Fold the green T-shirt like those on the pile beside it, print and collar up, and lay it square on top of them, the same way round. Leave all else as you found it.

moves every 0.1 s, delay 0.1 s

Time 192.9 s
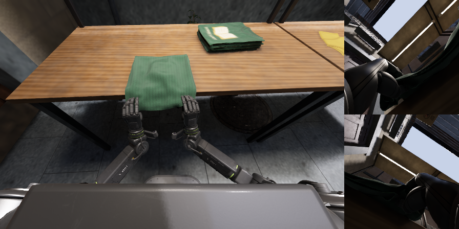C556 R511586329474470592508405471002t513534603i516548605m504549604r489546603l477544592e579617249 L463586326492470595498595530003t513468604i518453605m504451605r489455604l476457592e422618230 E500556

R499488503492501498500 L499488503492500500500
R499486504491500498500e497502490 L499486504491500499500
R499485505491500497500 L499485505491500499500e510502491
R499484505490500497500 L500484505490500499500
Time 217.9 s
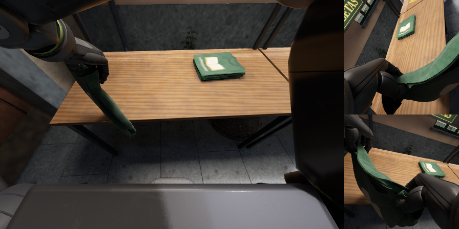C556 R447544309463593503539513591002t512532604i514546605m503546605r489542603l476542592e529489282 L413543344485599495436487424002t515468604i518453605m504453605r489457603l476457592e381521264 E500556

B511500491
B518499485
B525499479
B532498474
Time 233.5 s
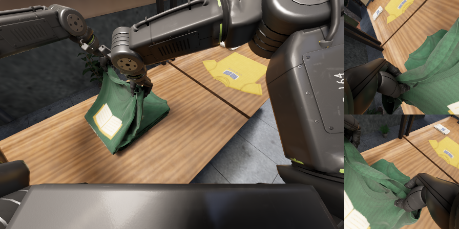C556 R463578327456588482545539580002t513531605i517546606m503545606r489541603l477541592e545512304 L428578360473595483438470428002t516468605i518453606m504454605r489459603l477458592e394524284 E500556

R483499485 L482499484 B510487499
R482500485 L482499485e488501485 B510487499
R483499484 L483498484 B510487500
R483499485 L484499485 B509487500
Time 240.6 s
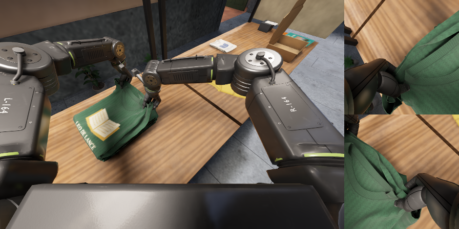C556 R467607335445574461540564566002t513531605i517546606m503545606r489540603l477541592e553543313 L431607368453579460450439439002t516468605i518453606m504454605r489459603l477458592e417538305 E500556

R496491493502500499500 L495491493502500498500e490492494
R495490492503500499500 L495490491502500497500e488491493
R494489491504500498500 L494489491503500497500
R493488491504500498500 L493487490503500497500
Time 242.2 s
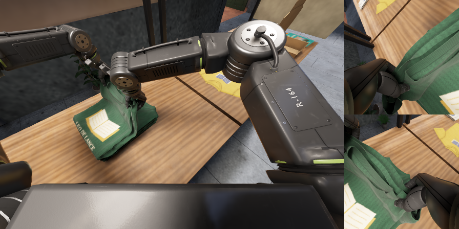C556 R455590322451584475544548576002t513531605i517546606m503545606r489540603l477541592e541530310 L419590356465590474441458431002t516468605i518453606m504454605r489458603l477458592e393528285 E500556

R483476480506498498500 L483475480505500495500
R483475481506498498500 L484475480505500495500
R485474482506499498500 L485474482505500495500
R487473484506499498500e481477487 L487474484505500495500
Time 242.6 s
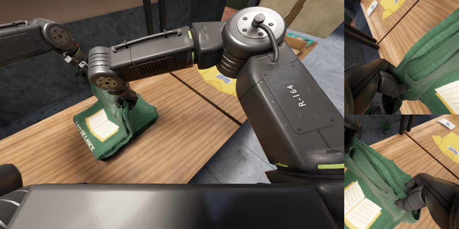C556 R450582317454586479543542580002t513531605i517546606m503545606r489540603l477541592e536525308 L414583350470593480439465429002t516468605i518453606m504454605r489458603l477458592e386527276 E500556

R489473486506499498500e484471484 L489473486504500496500
R491472488506498499500e486471484 L491472488504500496500
R492471489507498499500e489475485 L492471489503499497500
R493470491507498499500e490475484 L493470490503499497500
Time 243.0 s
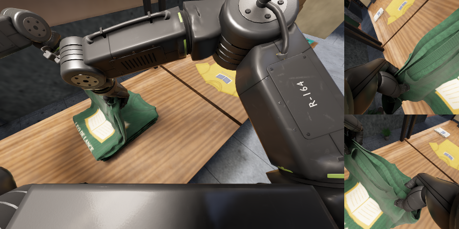C556 R446574313456588484543536583002t513531605i517546606m503545606r489540603l477541592e531517303 L410575347475595484437472427002t516468605i518453606m504454605r489458603l477458592e382528269 E500556

R494470491507498499500m501495497e491473482 L494470491503499497500
R495470492506498499500e492473481 L494470492503500497500
R496471492506498499500e493473480 L495471492503500497500
R496472493506498499500e494474479 L496471493503500498500
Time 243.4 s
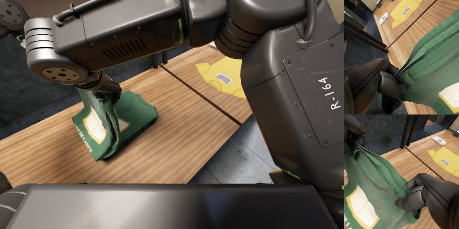C556 R444566311457590490542530586002t513531605i517546606m503546605r489540603l477541592e528508298 L408566344478597488437476426002t516468605i518453606m504454605r489458603l477458592e380527264 E500556

R497473494506498499500e494478481 L497473494503500498500
R498475495506498499500 L498474495503500498500
R498476496505498499500 L498476495502499498500
R499478496505498499500e497486487 L498477496502499498500
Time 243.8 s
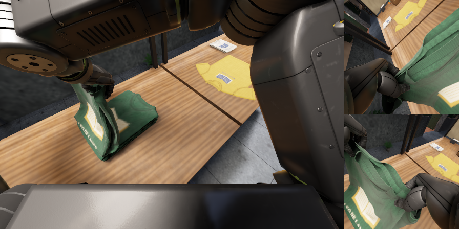C556 R443557310458591495540524588002t513532605i517546606m503546605r489540603l477541592e527501292 L407558343480598491436480425002t516468604i518453606m504454605r489458603l477458592e379526262 E500556

R499479496e497487488 L498479496
R499480496504499500500 L499480496502500498500
R499481496504499500500 L499481496
R500483497 L499482497502500499500
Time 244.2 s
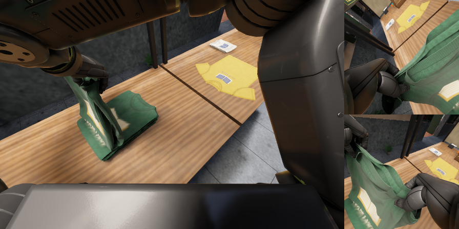C556 R442551309459591498539520590002t513532605i517546606m503546605r489540603l477541592e526497289 L406552342482598492437483425002t516468604i518453606m504454605r489458603l477458592e379525261 E500556

R500484497503499499500 L500484498502500499500e501495498
R500485498503499499500e498500499 L500485498e502492498
R500486498503499499500 L500486498501499499500e502492497
R501487498503499500500 L500487498501499499500e502492498
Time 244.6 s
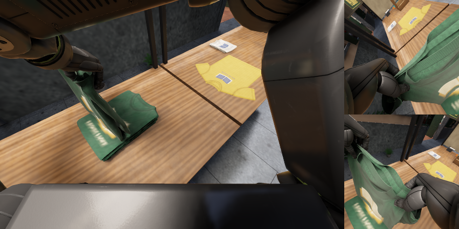C556 R442547309460592500538516591002t513532605i517546606m503546605r489540603l477541592e526495287 L406547342484598494436485424002t516468604i518453606m504454605r489458603l477458592e379524260 E500556

R501489498502499500500 L501488498e502493498
R501490498502499500500 L501490498501500499500
hold
hold
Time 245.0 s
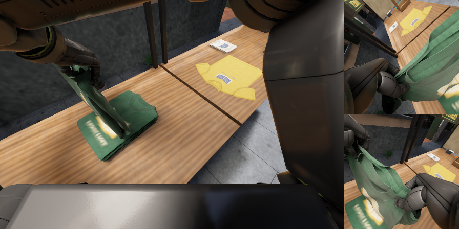C556 R441544309460592502537514592002t513532605i517546606m503546605r489540603l477541592e526495287 L405544342485599495437486424002t516468604i518453606m504454605r489458603l477458592e380522260 E500556

hold
hold
hold
hold
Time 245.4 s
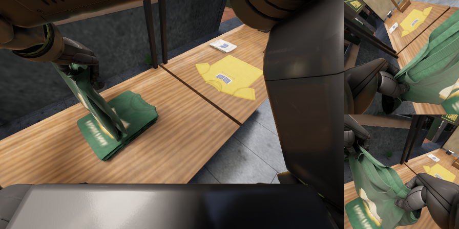C556 R441543309460592502537514592002t513532605i517546606m503546605r489540603l477541592e526494286 L405543342485599495437487424002t516468604i518453606m504454605r489458603l477458592e380521260 E500556

hold
hold
hold
hold
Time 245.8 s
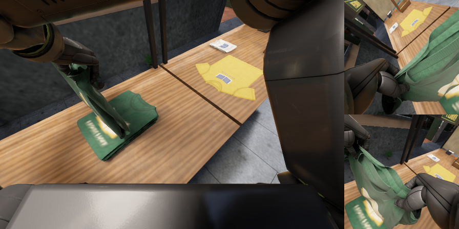C556 R441543309460592502537514592002t513532605i517546606m503546605r489540603l477541592e526494286 L405543342485599495437487424002t516468604i518453606m504454605r489458603l477458592e380521260 E500556

hold
hold
hold
hold
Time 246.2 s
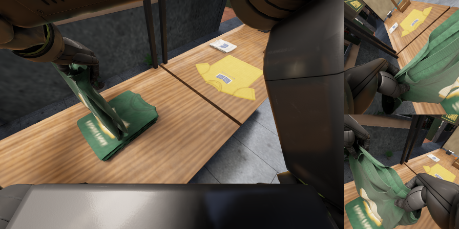C556 R441543309460592502537514592002t513532605i517546606m503546605r489540603l477541592e526494286 L405543342485599495437487424002t516468604i518453606m504454605r489458603l477458592e380521260 E500556

hold
hold
hold
hold
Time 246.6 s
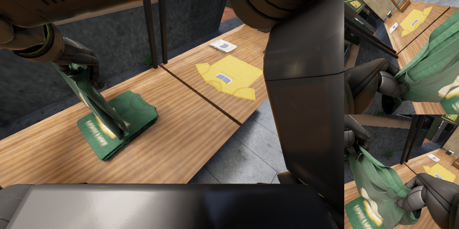C556 R441543309460592502537514592002t513532605i517546606m503546605r489540603l477541592e526494286 L405543342485599495437487424002t516468604i518453606m504454605r489458603l477458592e380521260 E500556

hold
B498502500
B492509500
R501498498 B482520500
L498498495501500500500 B472531500
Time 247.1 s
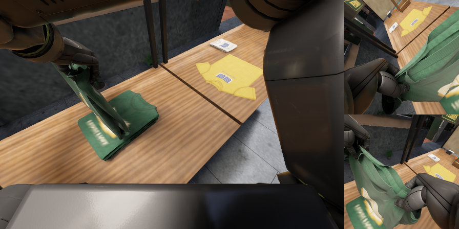C556 R441543308460592502537515592002t513532605i517546606m503546605r489540603l477541592e525494286 L405543341485599495437486424002t516468604i518453606m504454605r489458603l477458592e379521259 E500556

B465540500
B462544500
B462543500
B466538500
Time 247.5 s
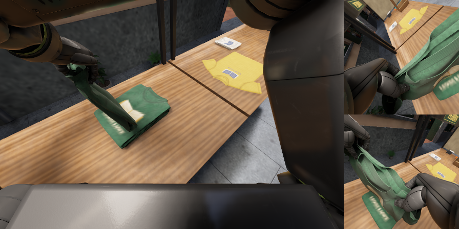C556 R441543308460592502537514592002t513532605i517546606m503546605r489540603l477541592e529494289 L405543341485599496437487424002t516468604i518453606m504454605r489458603l477458592e382522262 E500556

B473531500
B483520500
hold
hold
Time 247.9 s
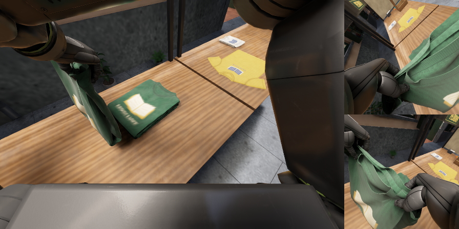C556 R442543309460592502537514592002t513532605i517546606m503546605r489540603l477541592e529494288 L406543342485599496437487424002t516468604i518453606m504454605r489458603l477458592e382521262 E500556

hold
hold
hold
hold
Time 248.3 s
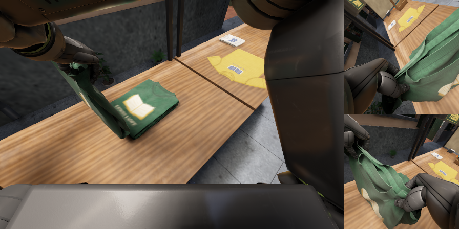C556 R441543309460592502537514592002t513532605i517546606m503546605r489540603l477541592e526494286 L405543342485599495437487424002t516468604i518453606m504454605r489458603l477458592e379521259 E500556

R500499497
hold
hold
L502499500
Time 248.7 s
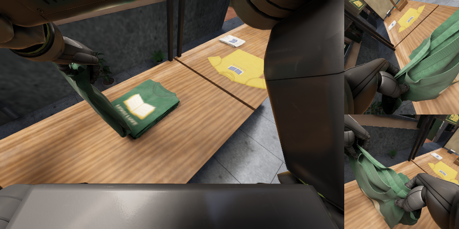C556 R441543309460592502537514592002t513532605i517546606m503546605r489540603l477541592e526494286 L406543342485599496437487424002t516468604i518453606m504454605r489458603l477458592e380521260 E500556

hold
hold
hold
hold
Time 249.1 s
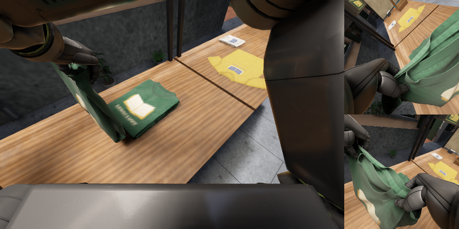C556 R441543309460592502537514592002t513532605i517546606m503546605r489540603l477541592e526494286 L405543342485599496437487424002t516468604i518453606m504454605r489458603l477458592e380521260 E500556

hold
hold
hold
hold
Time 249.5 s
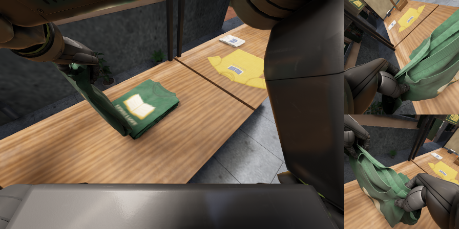C556 R441543309460592502537514592002t513532605i517546606m503546605r489540603l477541592e526494286 L405543342485599495437487424002t516468604i518453606m504454605r489458603l477458592e380521260 E500556

hold
hold
hold
hold
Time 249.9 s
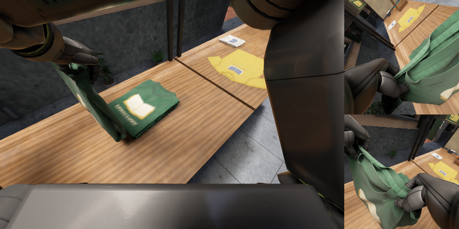C556 R441543309460592502537514592002t513532605i517546606m503546605r489540603l477541592e526494286 L405543342485599496437487424002t516468604i518453606m504454605r489458603l477458592e380521260 E500556

hold
hold
hold
hold
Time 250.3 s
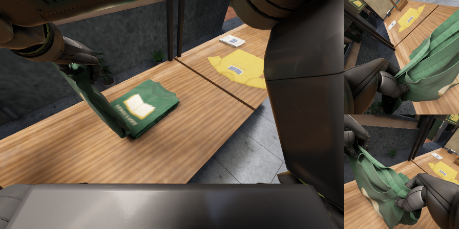C556 R441543309460592502537514592002t513532605i517546606m503546605r489540603l477541592e526494286 L405543342485599495437487424002t516468604i518453606m504454605r489458603l477458592e380521260 E500556

hold
hold
hold
hold
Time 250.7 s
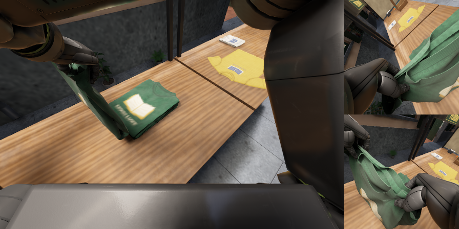C556 R441543309460592502537514592002t513532605i517546606m503546605r489540603l477541592e526494286 L405543342485599495437487424002t516468604i518453606m504454605r489458603l477458592e380521260 E500556

hold
hold
hold
hold
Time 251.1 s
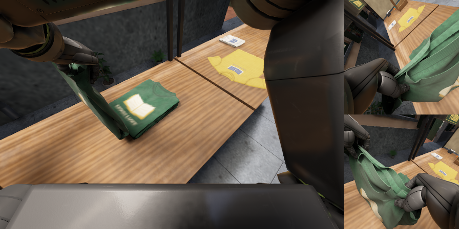C556 R441543309460592502537514592002t513532605i517546606m503546605r489540603l477541592e526494286 L405543342485599495437487424002t516468604i518453606m504454605r489458603l477458592e380521260 E500556

hold
hold
R502500496 L502499496
R502500494e498496495 L503500494
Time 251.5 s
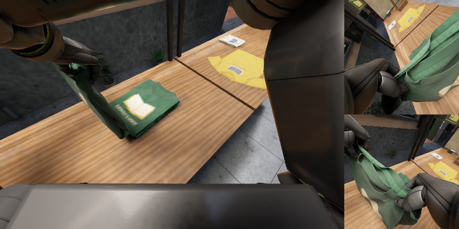C556 R441543309460592502537514592002t513532605i517546606m503546605r489540603l477541592e526494286 L405543342485599495437487424002t516468604i518453606m504454605r489458603l477458592e380521260 E500556

R502501493e498495494 L503500493
R502501492 L503501493
R503503493 L503502493
R503503494 L503503494
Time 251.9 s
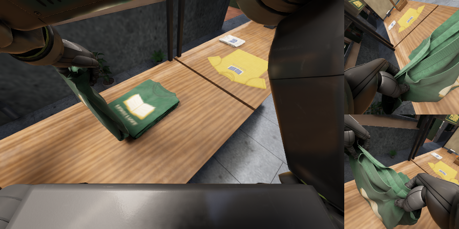C556 R442544307460592502537514592002t513532605i517546606m503546605r489540603l477541592e526493285 L406544340485599496437487424002t516468604i518453606m504454605r489458603l477458592e379522259 E500556

R503504495 L503503495
R502505496501499499500 L503504496
R502506496 L503505497
R501507497 L502506498
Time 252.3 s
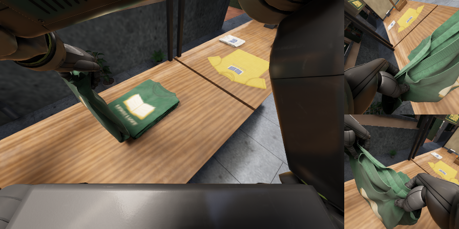C556 R442545306461592502537513592002t513532605i517546606m503546605r489540603l477541592e526493285 L406545339485599496437487424002t516468604i518453606m504454605r489458603l477458592e378523257 E500556

R502509498500500500500 L502508499
R502511499 L503510500
R503513500 L503513500
R504515501 L503514500
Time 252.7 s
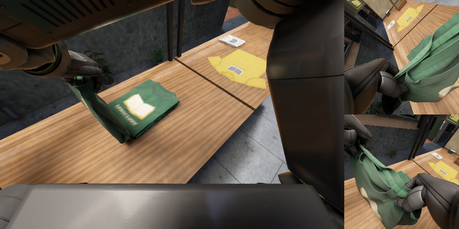C556 R442548306461592502537513592002t513532605i517546606m503546605r489540603l477541592e526493285 L407548339485599496437487424002t516468604i518453606m504454605r489458603l477458592e378524257 E500556

R504515502 L503515501
R504515502 L504515501
R505514502 L505514502
R506513503 L506512503
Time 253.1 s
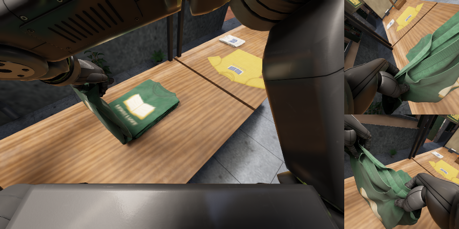C556 R443553306461592502537513592002t513532605i517546606m503546605r489540603l477541592e526495287 L407553340485599495437487424002t516468604i518453606m504454605r489458603l477458592e377526257 E500556

R507511504499500500500 L507510505500500501500
R509508507498500501500 L509509507499500501500
R512507510497501501500 L512507510
R515506513 L515506512499500501500
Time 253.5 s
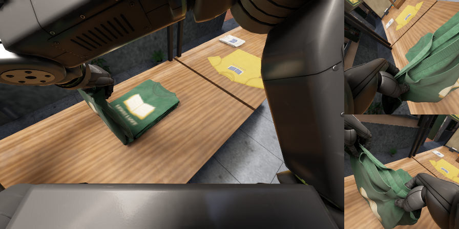C556 R445557308460592501537515592002t513532605i517546606m503546605r489540603l477541592e527496289 L409557342484599495437486424002t516468604i518453606m504454605r489458603l477458592e378527259 E500556

R517506515497501501500 L517505514499500502500
R518505516 L518505515499500502500e512487519
R518505516497500501500 L518505516498499502500
R518506515 L518506516
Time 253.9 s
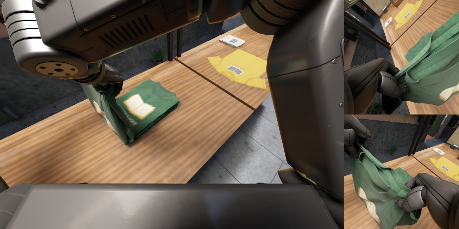C556 R449559313459591499537518591002t513532605i517546606m503546605r489540603l477541592e532498292 L414559346483598493437484424002t516468604i518453606m504454605r489458603l477458592e380524263 E500556

R518507515497501501500 L517507515499500501500
R516508514497501501500e515515516 L516508514499500502500
R515509513497501501500e515521519 L515509512
R514510512497501500500e514521518 L515509512499500502500
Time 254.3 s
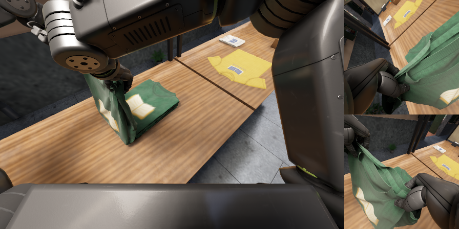C556 R454561318459591496538521590002t513532605i517546606m503546605r489540603l477541592e537500295 L419561351481598491437481424002t516468604i518453606m504454605r489458603l477458592e384521269 E500556

R514511512497502500500 L514510511499501502500
R514512511497502500500 L514511511498501501500
R514513511497502501500 L513512511498501501500
R514513511497501501500 L513513511
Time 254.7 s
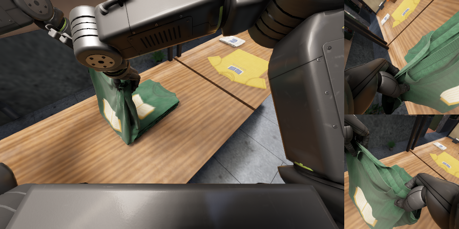C556 R458565322459591494539524589002t513532605i517546606m503546605r489540603l477541592e541505300 L422564355480597489437479425002t516468604i518453606m504454605r489458603l477458592e387520274 E500556

R513513512496501501500e510506505 L514513511499501502500
R514513512496501501500e509505504 L514513512499500502500
R514514512496502500500 L514513512499500502500
R514514512496502501500 L514514512498500502500
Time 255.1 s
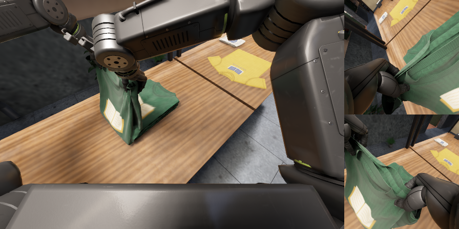C556 R461569326458590491540528587002t513532605i517546606m503546605r489540603l477541592e544507302 L426569359478597488437476426002t516468604i518453606m504454605r489458603l477458592e391520279 E500556

R514515512495502501500 L514515512498501502500
R514516512495501501500 L515516512498501502500
R515516513495502501500 L515516512498501502500
R515517513495502501500 L515516512498500502500
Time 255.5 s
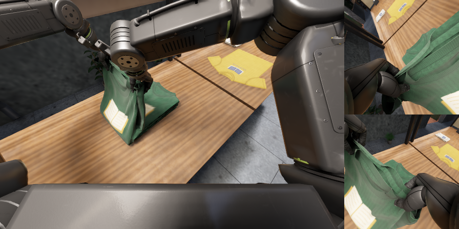C556 R465574330457589487541533585002t513532605i517546606m503546605r489540603l477541592e548510304 L430574363476596485437473427002t516468604i518453606m504454605r489458603l477458592e395520284 E500556

R515517512495502501500 L515516512499500502500
R514517512495501501500 L514516511499500502500e518504518
R510512508 L510512508
hold
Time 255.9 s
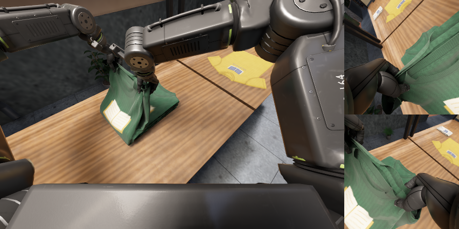C556 R469579334456588483542538582002t513532605i517546606m503546605r489540603l477541592e551515306 L434579367474595483438470427002t516468604i518453606m504454605r489458603l477458592e400522290 E500556

L503502501500500501500
R502500499500501500500
hold
hold
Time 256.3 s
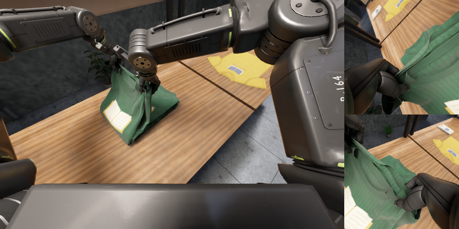C556 R470580334455588482543539582002t513532605i517546606m503546605r489540603l477541592e552516307 L435580368473595483438470428002t516468604i518453606m504454605r489458603l477458592e402522292 E500556

hold
hold
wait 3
L501499498
R500499498 L500499497 B501499500
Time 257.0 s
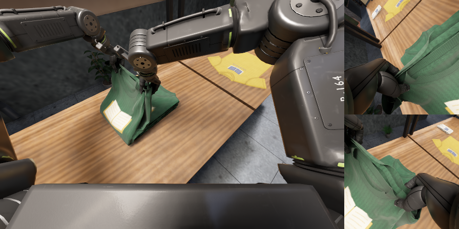C556 R470580335455588482543539582002t513532605i517546606m503546605r489540603l477541592e552516307 L435580368473595483438470428002t516468604i518453606m504454605r489458603l477458592e402522292 E500556

R498499497 L498499496 B502498500
R497499495 L497499495 B503496500
R496499494 L496499494 B504495500
R495499492 L495499493 B506494500
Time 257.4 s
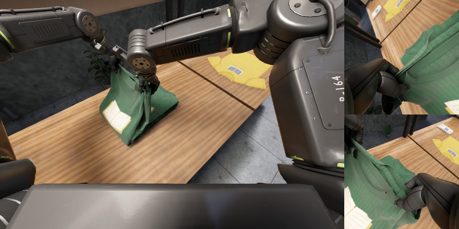C556 R469580334455588482543539582002t513532605i517546606m503546605r489540603l477541592e552516307 L434580367473595483438470428002t516468604i518453606m504454605r489458603l477458592e401522291 E500556

R493499491 L493499491 B507493500
R490500490 L490499490 B507492500
R489500489 L489499489 B508491500
R488499487 L488498487 B509490500
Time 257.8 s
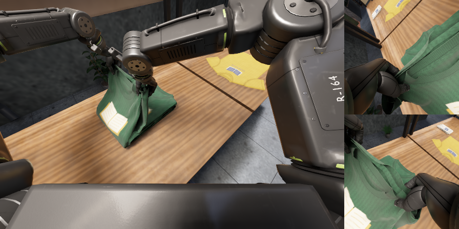C556 R467581331455588482543539582002t513532605i517546606m503546605r489540603l477541592e549516306 L431580365473595483438470428002t516468604i518453606m504454605r489458603l477458592e398522288 E500556

R488499486e487497498 L488499486 B510489500
R487499486e486497497 L487499486 B510489500
R486499485e485497497 L486499485 B510488500
R484499484 L485499484 B511488500
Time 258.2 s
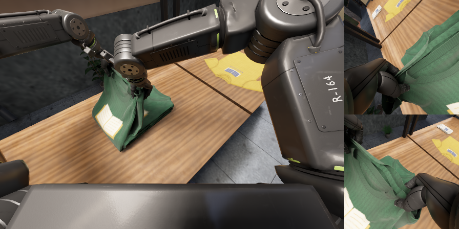C556 R463581328455588482543539582002t513532605i517546606m503546605r489540603l477541592e545515305 L427580361473595483438470427002t516468604i518453606m504454605r489458603l477458592e394523285 E500556

R484499483 L484499483 B512488500
R484499484 L484499483 B512487500
R484499484 L483499484 B511487500
R485499483 L485499483 B511487500
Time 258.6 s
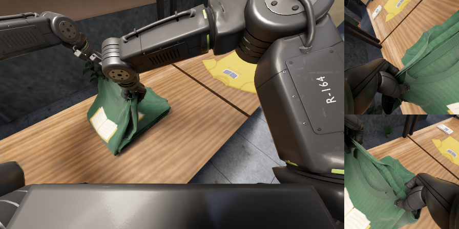C556 R457581323455588482543539582002t513532605i517546606m503546605r489540603l477541592e540515304 L422581356473595483438470427002t516468604i518453606m504454605r489458603l477458592e390523280 E500556

R485499483 L485498483e489502485 B511488500
R484499484 L484499484e489503485 B511488500
R485499485 L485499485e490503486 B511488500
R485499485 L485499485e491502487 B510488500
